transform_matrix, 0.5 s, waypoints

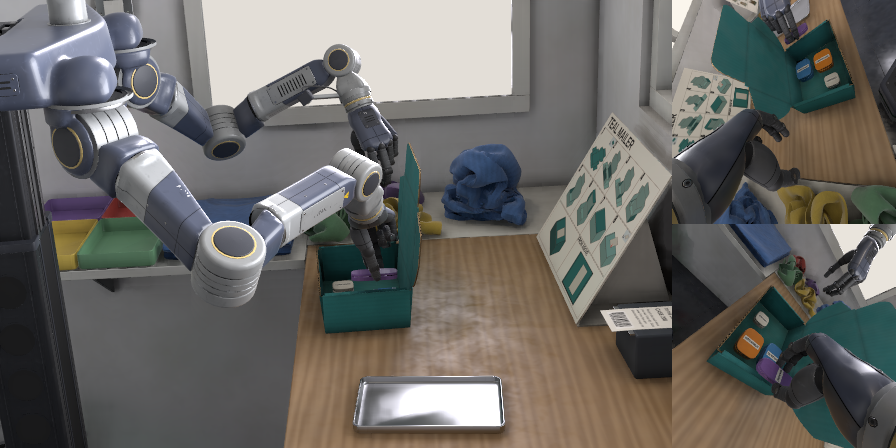R 501 -66 113, 20 -2 -98, 8 100 -1, 23, tips 15 28 124, 24 66 125, 7 66 125, -10 43 56, -22 42 51. L 539 277 171, 7 19 -98, -36 92 15, 51, tips 15 -13 124, 24 -80 125, 6 -80 125, -10 -40 67, -22 -39 59. Base. Camera 340 -1722 810, 6 94 -34, 99 -8 -6
right matrix: -0.976 0.077 0.202 0.501 0.074 0.997 -0.024 -0.066 -0.203 -0.009 -0.979 0.113; gripper: 0.023; thumb: 0.015 0.028 0.124; index: 0.024 0.066 0.125; middle: 0.007 0.066 0.125; ring: -0.010 0.043 0.056; little: -0.022 0.042 0.051
left matrix: -0.931 -0.360 0.067 0.539 -0.342 0.920 0.191 0.277 -0.130 0.155 -0.979 0.171; gripper: 0.051; thumb: 0.015 -0.013 0.124; index: 0.024 -0.080 0.125; middle: 0.006 -0.080 0.125; ring: -0.010 -0.040 0.067; little: -0.022 -0.039 0.059
base: 0.000 0.000 0.000

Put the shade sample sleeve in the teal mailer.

right matrix: -0.978 0.038 0.205 0.516 0.037 0.999 -0.011 0.076 -0.206 -0.004 -0.979 0.109; gripper: 0.008; thumb: 0.016 0.041 0.121; index: 0.022 0.059 0.123; middle: 0.006 0.060 0.123; ring: -0.011 0.043 0.056; little: -0.021 0.041 0.052
left matrix: -0.931 -0.360 0.067 0.539 -0.342 0.920 0.189 0.277 -0.130 0.153 -0.980 0.171; gripper: 0.052; thumb: 0.015 -0.013 0.125; index: 0.024 -0.079 0.125; ring: -0.010 -0.041 0.067; little: -0.021 -0.039 0.059
